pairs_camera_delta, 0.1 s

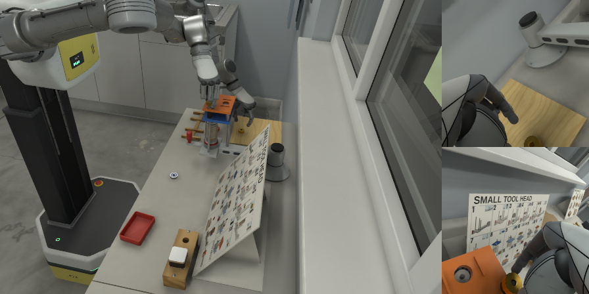R -35 -153 1051, -4 79 62, 33 59 -73, 18, tips 15 27 134, 17 75 136, 7 47 80, -11 44 71. L 93 -111 1371, -5 79 61, -86 -35 37, 28, tips 14 -20 134, 17 -81 135, 7 -47 80, -11 -44 71. Base. Camera 816, 5 -79 -61

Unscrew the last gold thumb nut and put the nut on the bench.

R: position x=-1 y=+0 z=+0 rotation rx=-0.4 ry=-0.3 rz=+0.2 grip=-1 thumb thumb_x=+0 thumb_y=+0 thumb_z=+1 index index_x=+0 index_y=-2 index_z=+0 middle middle_x=+0 middle_y=+0 middle_z=+0 ring ring_x=+0 ring_y=+0 ring_z=+0 | L: position x=+0 y=+0 z=-1 rotation rx=+0.1 ry=+0.0 rz=+0.0 grip=+1 thumb thumb_x=+0 thumb_y=+0 thumb_z=+0 middle middle_x=+0 middle_y=+0 middle_z=-1 ring ring_x=+0 ring_y=+0 ring_z=-1
